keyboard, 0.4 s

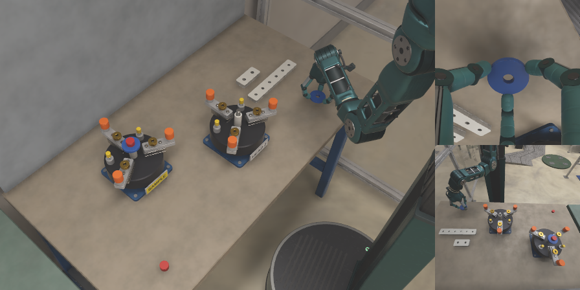R 367 1153 1098, 0 100 0, -38 0 -92, 51, tips 0 -32 152, 30 17 152, -30 17 152. Camera 1221, 1 80 60, 100 -1 0

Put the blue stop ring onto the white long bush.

> a15 r61 s9 q3 x15
